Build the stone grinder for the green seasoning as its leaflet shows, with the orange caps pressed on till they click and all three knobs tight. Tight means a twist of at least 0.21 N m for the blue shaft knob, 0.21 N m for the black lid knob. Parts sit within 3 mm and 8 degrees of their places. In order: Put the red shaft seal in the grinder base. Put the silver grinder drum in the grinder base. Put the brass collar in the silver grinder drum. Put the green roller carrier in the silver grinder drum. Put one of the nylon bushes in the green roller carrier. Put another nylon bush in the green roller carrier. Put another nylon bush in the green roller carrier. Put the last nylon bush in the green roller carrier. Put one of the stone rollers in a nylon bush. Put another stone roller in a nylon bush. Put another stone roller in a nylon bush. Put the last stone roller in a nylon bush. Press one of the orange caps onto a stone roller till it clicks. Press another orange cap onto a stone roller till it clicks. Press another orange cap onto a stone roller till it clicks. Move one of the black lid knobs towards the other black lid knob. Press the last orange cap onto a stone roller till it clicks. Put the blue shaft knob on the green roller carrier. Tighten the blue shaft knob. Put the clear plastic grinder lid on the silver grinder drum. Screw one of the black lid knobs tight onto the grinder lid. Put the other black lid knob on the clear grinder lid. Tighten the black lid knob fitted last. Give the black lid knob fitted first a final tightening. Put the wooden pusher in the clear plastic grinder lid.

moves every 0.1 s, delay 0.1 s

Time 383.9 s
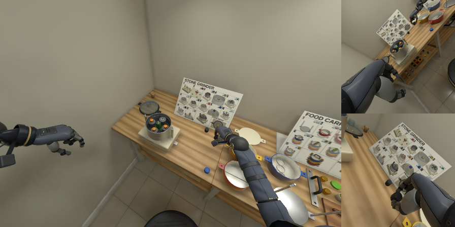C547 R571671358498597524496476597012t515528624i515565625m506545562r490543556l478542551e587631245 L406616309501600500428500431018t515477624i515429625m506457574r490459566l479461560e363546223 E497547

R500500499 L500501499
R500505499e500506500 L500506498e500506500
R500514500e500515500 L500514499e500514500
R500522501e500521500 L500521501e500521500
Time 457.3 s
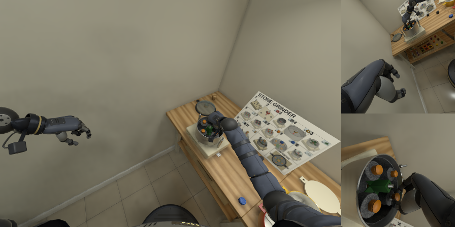C549 R571661370544584532442499582008t516530624i516561625m507545563r490543556l478542551e589626261 L410615315501600500424500435018t515477624i515429625m506457574r490459566l479461560e363545231 E500549

R500501500
hold
R500502500
hold
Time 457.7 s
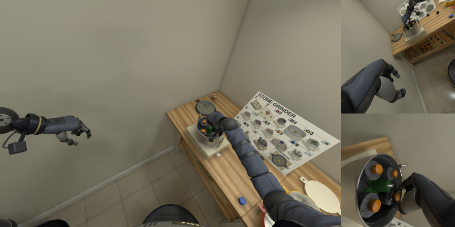C549 R571661370544584532442499582008t516530624i516561625m507545564r490543557l478541552e589626261 L410615315501600500424500435018t515477624i515429625m506457574r490459566l479461560e363545231 E500549

hold
R501501500t500506498i501493498
R502500500t500508498i501492498l500500499
R502499499i501491497r500500499
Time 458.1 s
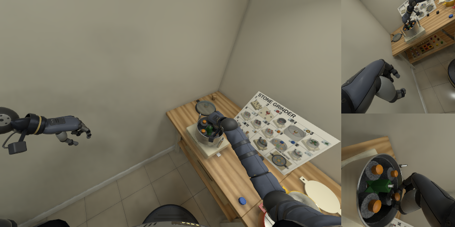C549 R571661370544584532442499582008t516530624i516561625m507545564r490543557l478541552e589626261 L410615315501600500424500435018t515477624i515429625m506457574r490459566l479461560e363545231 E500549

Rt500507499i500493498m500500499
R500499499l500501500
R499498498i501493498
hold
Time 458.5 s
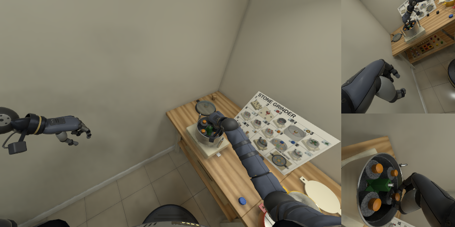C549 R571661369544584532442499582008t516530624i515561625m507545563r490543556l478541551e589626260 L410615314501600500424500435018t515477624i515429625m506457574r490459566l479461560e363545230 E500549

R499501500
R500502500
R500502500
hold
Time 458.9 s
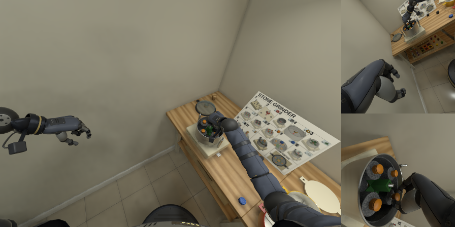C549 R571661369544584532442499582008t516530624i515561625m507545563r490543556l478542551e589626260 L410615315501600500424500435018t515477624i515429625m506457574r490459566l479461560e363545231 E500549

R500502500
hold
R500501501
R499499501t500508498i501492498
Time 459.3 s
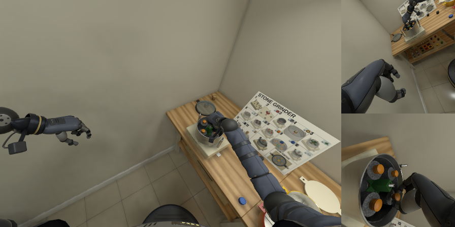C549 R571661369544584532442499582008t515530624i515561625m507545563r490543556l478542551e589626260 L410615315501600500424500435018t515477624i515429625m506457574r490459566l479461560e363545231 E500549

R499500500
R499499500t501509497
R499498501
hold
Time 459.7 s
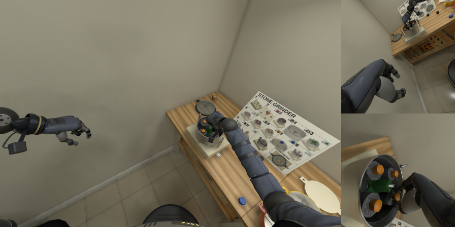C549 R571661369544584532442499582007t515531624i515561625m507545563r490543556l478542551e589626260 L410615314501600500424500435018t515477624i515429625m506457574r490459566l479461560e363545230 E500549

R499500501
R500501501
R500502500
R501502500
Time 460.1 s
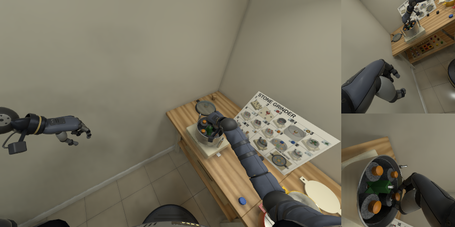C549 R570661369544584532442499582007t515531624i515561625m507545563r490543556l478542551e588626260 L410615314501600500424500435018t515477624i515429625m506457574r490459566l479461560e363545231 E500549

R501502500
R501502500
R501502499
R502500500t500507498i501490497
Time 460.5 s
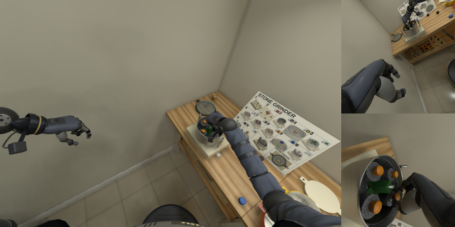C549 R570662369544584532442499582007t515531623i515562625m507545563r490543556l478542551e588626261 L410615315501600500424500435018t515477624i515429625m506457574r490459566l479461560e363545231 E500549

R501499502
R500501502
R500502501t500506499i501492498
Rt500507499
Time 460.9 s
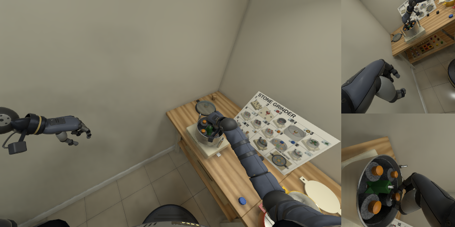C549 R570661370544584532442499582007t515531624i515561625m507545563r490543556l478542551e588626261 L410615315501600500424500435018t515477624i515429625m506457574r490459566l479461560e363545231 E500549

R501502500t501508498i502492497
Rt501509498
R503501502i501492497
R502500502
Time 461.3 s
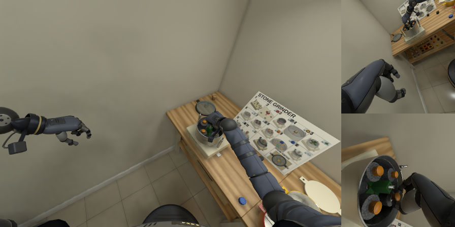C549 R570662370544584532442499582007t515531624i516561625m507545563r490543556l478542551e588626261 L410615315501600500424501435018t515477624i515429625m506457574r490459566l479461560e363545231 E500549

R501501501
R501502500
R501502500
hold
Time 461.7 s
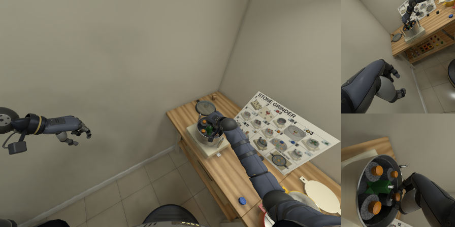C549 R571661370544584532442499582007t515531624i516561625m507545563r490543556l478542551e588626261 L410615315501600500424500435018t515477624i515429625m506457574r490459566l479461560e363545231 E500549

R502501501
R503500501
hold
R501501500
